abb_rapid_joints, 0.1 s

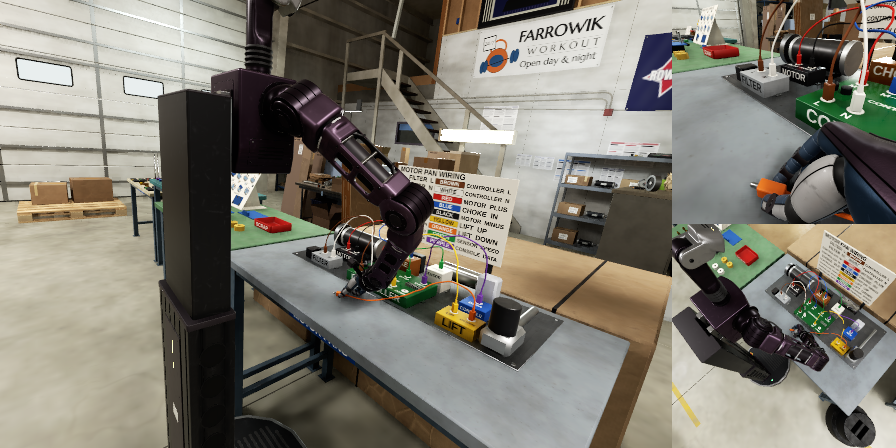R joints 37 49 -101 84 -3 16 94, 307 -98 12, -37 54 -76, 83 56 0, 4, tips 14 26 105, 13 48 106, 5 36 62, -8 34 56, -18 33 50. Torso joints 882. Base. Camera -334 -778 463, 64 73 -24, 77 -64 8
MoveAbsJ [36.6,49.0,-100.6,84.1,-3.5,16.3,93.8], vmax, fine, tool0;
g_MoveTo 3.7;
Set_thumb [13.8,25.9,104.9];
Set_index [13.2,48.2,105.9];
Set_middle [5.2,36.2,62.1];
Set_ring [-8.1,33.7,55.5];
Set_little [-17.9,32.6,49.8];
Set_torso [881.5];
Set_base [0.0,0.0,0.0];

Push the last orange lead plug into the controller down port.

MoveAbsJ [36.6,49.2,-100.6,84.5,-3.5,16.0,93.8], vmax, fine, tool0;
g_MoveTo 0.0;
Set_thumb [13.8,41.9,99.9];
Set_index [15.3,34.2,99.9];
Set_middle [5.2,36.2,59.1];
Set_ring [-8.1,33.7,52.6];
Set_little [-16.9,32.6,47.9];
Set_base [0.0,-0.1,0.0];
